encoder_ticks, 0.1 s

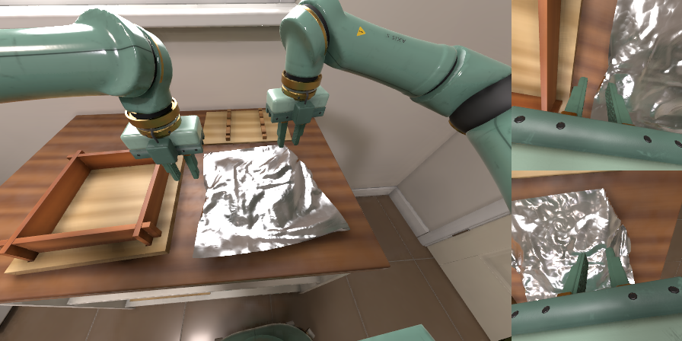R joints 113 35 -79 102 -130 127 18, 551 -147 103, 1 1 -100, 7 -100 -1, 28. L joints 128 30 -96 111 138 -105 110, 495 93 95, 0 -1 -100, -4 -100 1, 28. Torso joints 130. Base. Head -10 50. Camera 246 -13 374, 63 -11 -77, -17 -99 0
3338,2446,1155,3206,565,3497,2256,28,3508,2390,950,3312,3621,858,3301,28,130,0,0,2048,1935,2617

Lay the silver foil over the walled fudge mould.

3328,2547,1166,3306,575,3511,2287,28,3509,2389,948,3312,3623,856,3303,28,130,0,0,2048,1937,2617
